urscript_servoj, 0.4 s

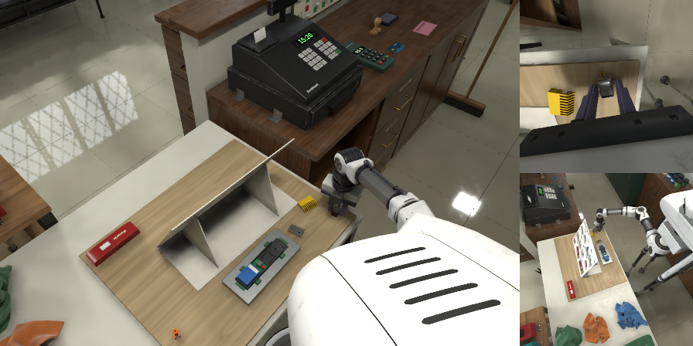R joints 104 91 -106 77 94 -75 -127, 484 -546 36, 0 0 -100, -98 -18 0, 30. Torso joints 677. Base. Camera 202 131 1004, 44 -49 -75, -75 -66 0
servoj([1.8074, 1.5814, -1.8468, 1.3501, 1.6469, -1.3042, -2.2226])
rq_move(186)
set_torso([0.677])
set_base([0.000, 0.000, 0.0000])

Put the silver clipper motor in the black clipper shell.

servoj([1.8079, 1.5880, -1.8485, 1.3526, 1.6534, -1.3037, -2.2226])
rq_move(255)
set_torso([0.678])
